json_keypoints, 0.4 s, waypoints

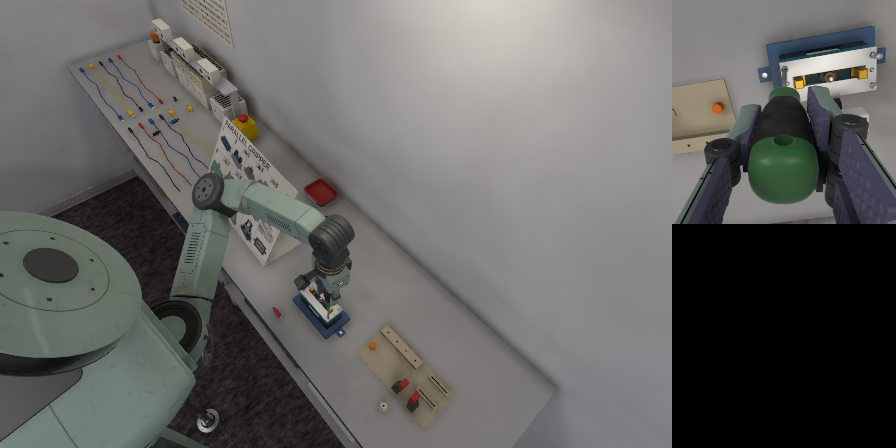R 549 -142 230, 0 0 -100, 28 96 0, 30. Base. Camera 232 -424 1094, 45 39 -81, 68 -73 3
{"arm": {"points": [548.4, -141.7, 350.2, 541.6, -166.0, 230.2, 555.4, -117.7, 230.2]}, "base": [0.0, 0.0, 0.000]}

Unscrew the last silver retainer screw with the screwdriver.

{"arm": {"points": [548.8, -140.9, 348.2, 548.5, -151.2, 228.2, 549.2, -130.7, 228.2]}, "base": [0.0, 0.1, 0.000]}
